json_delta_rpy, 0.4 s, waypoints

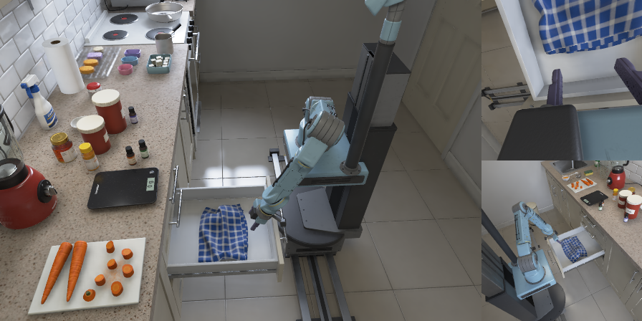R 368 374 634, 42 1 -91, 1 -100 0, 72. Base. Camera 460 1219 1763, -4 -74 -67, -100 5 0

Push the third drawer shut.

{"arm": {"position": {"x": -137.3, "y": -52.5, "z": -9.1}, "rotation": {"roll": -0.4, "pitch": -1.0, "yaw": -0.4}}, "base": {"forward": 0.0, "left": 0.2, "turn_left": 0.0}}
